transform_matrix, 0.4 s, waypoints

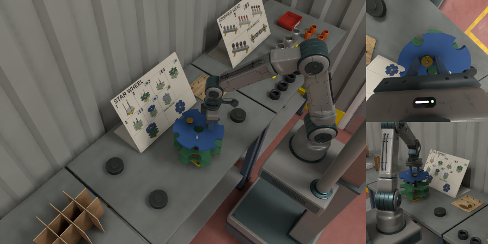R 431 246 201, 0 0 -100, -64 77 0, 40. Base. Camera -12 969 1308, 38 -47 -80, -76 -65 1
matrix: -0.772 -0.636 0.000 0.431 -0.636 0.772 0.000 0.246 0.000 0.000 -1.000 0.201; gripper: 0.040
base: 0.000 0.000 0.000

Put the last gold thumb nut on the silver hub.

matrix: -0.777 -0.630 -0.001 0.432 -0.630 0.777 0.001 0.245 0.000 0.001 -1.000 0.209
